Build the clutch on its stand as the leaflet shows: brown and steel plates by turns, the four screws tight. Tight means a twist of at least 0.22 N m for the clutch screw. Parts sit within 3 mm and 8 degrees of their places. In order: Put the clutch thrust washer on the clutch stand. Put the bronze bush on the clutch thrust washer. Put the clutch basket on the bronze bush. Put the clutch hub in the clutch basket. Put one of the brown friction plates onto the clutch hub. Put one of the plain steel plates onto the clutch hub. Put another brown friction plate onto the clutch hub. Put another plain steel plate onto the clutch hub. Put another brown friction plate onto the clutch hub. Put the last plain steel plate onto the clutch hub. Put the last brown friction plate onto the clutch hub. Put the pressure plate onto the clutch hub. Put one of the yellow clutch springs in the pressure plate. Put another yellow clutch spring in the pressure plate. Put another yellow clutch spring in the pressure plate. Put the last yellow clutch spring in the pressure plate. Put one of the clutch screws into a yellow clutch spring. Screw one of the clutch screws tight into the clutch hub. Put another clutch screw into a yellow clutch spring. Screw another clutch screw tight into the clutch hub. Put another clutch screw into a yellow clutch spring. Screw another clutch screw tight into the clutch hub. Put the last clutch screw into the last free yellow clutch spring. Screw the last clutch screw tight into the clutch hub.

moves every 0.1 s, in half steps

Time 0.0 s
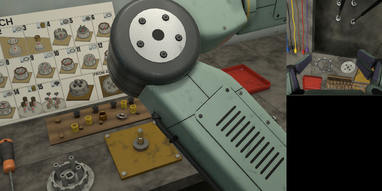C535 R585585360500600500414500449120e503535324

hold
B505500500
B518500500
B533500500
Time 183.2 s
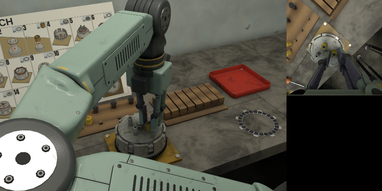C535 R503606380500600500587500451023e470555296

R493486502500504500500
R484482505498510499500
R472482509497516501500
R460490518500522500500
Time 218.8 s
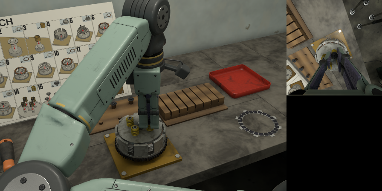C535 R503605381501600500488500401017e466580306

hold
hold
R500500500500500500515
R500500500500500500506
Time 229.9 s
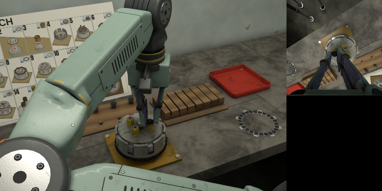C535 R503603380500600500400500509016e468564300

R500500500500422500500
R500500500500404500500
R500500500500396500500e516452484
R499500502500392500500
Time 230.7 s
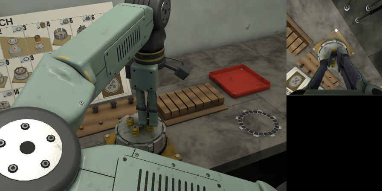C535 R503603380500600500480500402016e472552296

R499500502500392500500e497506503
R500500500500394500500e503496499
R500500500500392500500e500502500
R500500500500392500500e500500500
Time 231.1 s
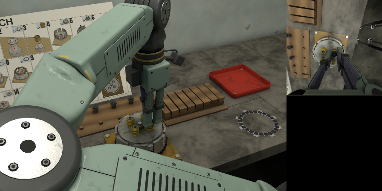C535 R503603381500600500557500418016e472552296

R500500500500394500500e497506501
R499500497500394500500e501496498
R500500500500392500500e501498498
R500500500500392500500e497506501
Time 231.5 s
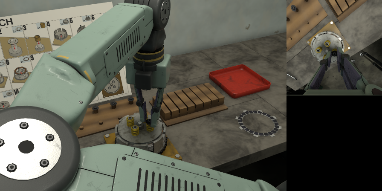C535 R503603381500600500599500484016e472551296

R500500500500394500500e500502500
R500500500500394500500e501498498
R501500498500394500500e501496498
R500500500500394500500e501498498
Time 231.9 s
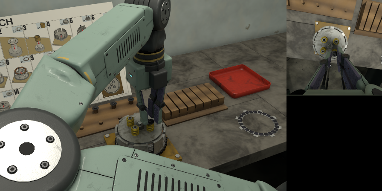C535 R503603381500600500581500559016e472552296

R501500498500392500500e503494499
R503500499500394500500e497506501
R500500500500392500500e497504501
R500502500500396500500e497508503
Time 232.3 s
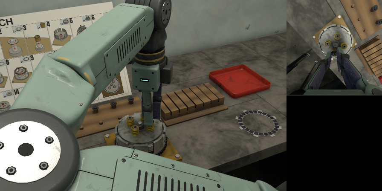C535 R503603380500600500514500599016e472552296

R500500500500412500500
R502500501500434500500
R500502500500464500500
R500504500501488498491
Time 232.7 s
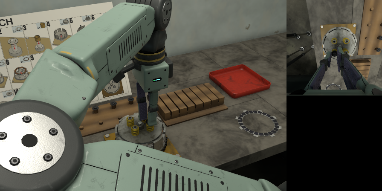C535 R503603380500600500465500594016e473549295

R500504500
R500504500
hold
hold
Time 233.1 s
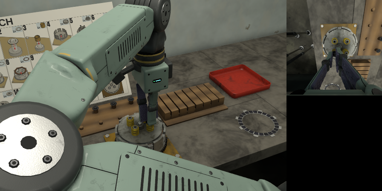C535 R503603380500600500464500593007e473550295

hold
hold
hold
R498504499500524500500
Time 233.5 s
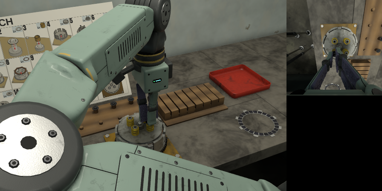C535 R503603380500600500464500593007e473550295

R500504500500552500500e489530509
R500504500500580500500
R500504500500598500500
R497504501499608502500
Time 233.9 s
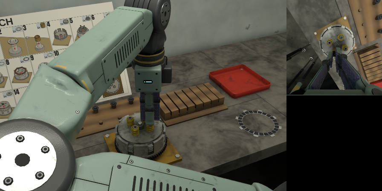C535 R503603380500600500516500599007e470557297

R499504502500610500500e490528511
R499504502500608500500e496516507
R500502500500610500500e499504502
R500502500500610500500e499502502
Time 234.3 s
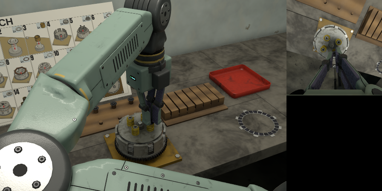C535 R503604380500600500582500557007e469560298

R499502502500608500500e500498500
R501502503500610500500e499502502
R501502503500610500500e499510504
R499502502500608500500e499504502
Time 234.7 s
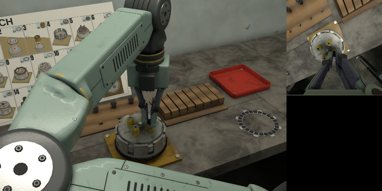C535 R503604381500600500598500479007e469561299

R499502502500606500500e497504501
R502502501500608500500e501496498
R502502501500606500500e500502500
R500502500500608500500e501498498
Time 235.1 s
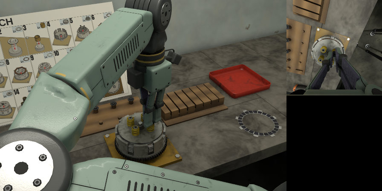C535 R503604381500600500555500416007e469561299

R499502502501610498500e498502499
R500502500501608498500e501496498
R502502501500606500500e500502500
R500502500500606500500e501498498
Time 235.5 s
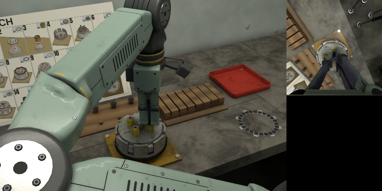C535 R503604381500600500477500403007e469561299

R500502500500606500500e500502500
R500502500500608500500e501496498
R500502500500608500500
R498502499502608501500e499502497
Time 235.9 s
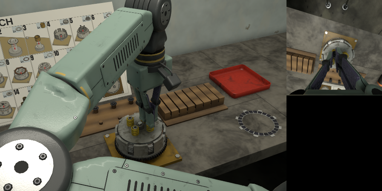C535 R503604380500600500414500449007e468562300

R498502499502602501500e499502497
R498502499500586500500
R500502500500566500500
R500502500500538500500
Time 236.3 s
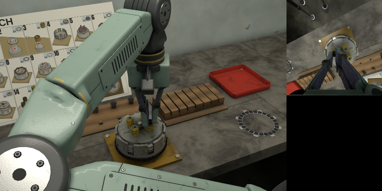C535 R503604380501600500401501510007e468564300

hold
hold
hold
R500500500500498500509
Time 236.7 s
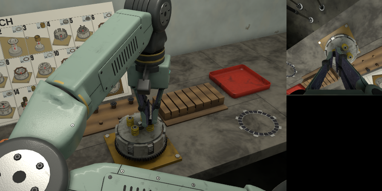C535 R503604380500600500401500516007e467565300

R500498500
R498496499
R497496501500496500500
R500498500500476500500
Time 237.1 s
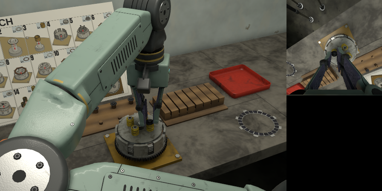C535 R503603380501600500401501513016e468564300

R502500501500450500500
R500500500500424500500e511464487
R499500502500402500500
R499500502500394500500
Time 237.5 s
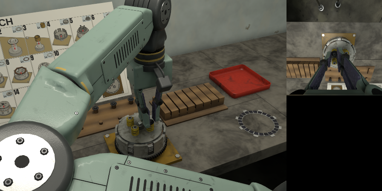C535 R503603381500600500411500454016e470558298

R499500502500394500500
R500500500500392500500e509478492
R499498497500394500500e506486494
R498500499500392500500e499500497
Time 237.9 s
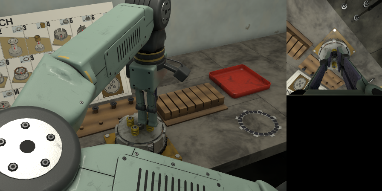C535 R503603381500600500471500404016e472552296

R500500500500392500500e498502499
R500502500500394500500e498506499
R500500500500394500500e501498496
R500500500500392500500e501500498
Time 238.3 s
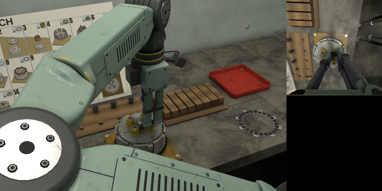C535 R503603381500600500548500412016e472552296

R500500500500394500500e503494497
R500500500500392500500e501498498
R498498499500392500500e496506499
R499500497500394500500e498502499
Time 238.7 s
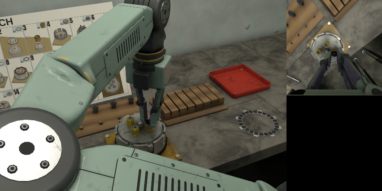C535 R503603381500600500596500473016e472552296

R501500498500392500500e501500498
R501500498500390500500e503496497
R500500500500394500500e497506501
R500500500500392500500e500496500
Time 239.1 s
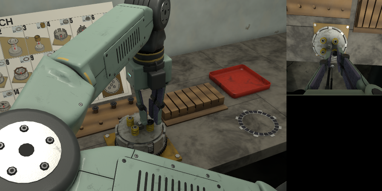C535 R503603381500600500586500551016e472552296

R500502500500394500500e500500500
R500500500500394500500e500500500
R502500501500392500500e499504502
R502500501500392500500e502494501
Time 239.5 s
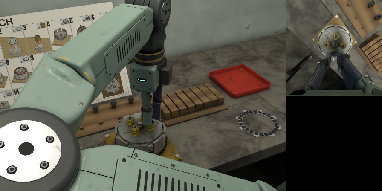C535 R503603380500600500524500597016e472552296

R501500498500396500500e500500500
R501500498500412500500
R500500500501436498500e500500500
R500502500500464500500e492518506
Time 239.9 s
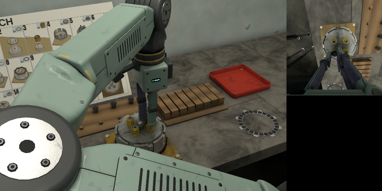C535 R503603380500600501466500594016e472551295

R500506500500488500491
Re494516506
R499502502
hold
